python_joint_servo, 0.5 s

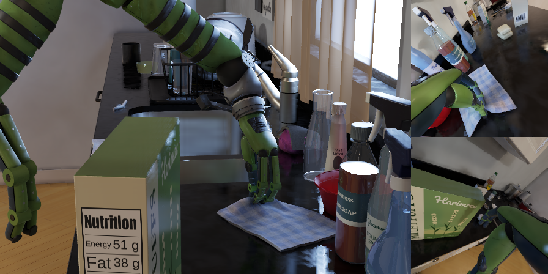R joints -42 19 -5 97 -46 52 57, 571 3 1168, 0 0 -100, 100 0 0, 118, tips 15 -28 141, 23 110 144, 6 110 144. L joints 40 16 -21 95 40 53 -105, 431 674 948, -2 0 -100, -93 36 2, 5, tips 15 -32 146, 22 -51 143, 6 -52 143. Torso joints 430. Camera 1127 -333 1408, -61 75 -27, 78 63 0
right.servo_j([-0.740, 0.326, -0.080, 1.701, -0.797, 0.915, 0.989])
right.gripper.move(0.118)
right.move_thumb(0.015, -0.028, 0.141)
right.move_index(0.023, 0.110, 0.144)
right.move_middle(0.006, 0.110, 0.144)
left.servo_j([0.694, 0.286, -0.358, 1.665, 0.693, 0.932, -1.839])
left.gripper.move(0.005)
left.move_thumb(0.015, -0.032, 0.146)
left.move_index(0.022, -0.051, 0.143)
left.move_middle(0.006, -0.052, 0.143)
torso.move(0.430)

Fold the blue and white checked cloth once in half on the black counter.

right.servo_j([-0.740, 0.328, -0.080, 1.700, -0.798, 0.914, 0.990])
left.servo_j([0.521, 0.103, -0.419, 1.931, 0.498, 0.615, -1.346])
left.gripper.move(0.000)
left.move_thumb(0.016, -0.046, 0.145)
left.move_index(0.021, -0.043, 0.140)
left.move_middle(0.006, -0.048, 0.141)
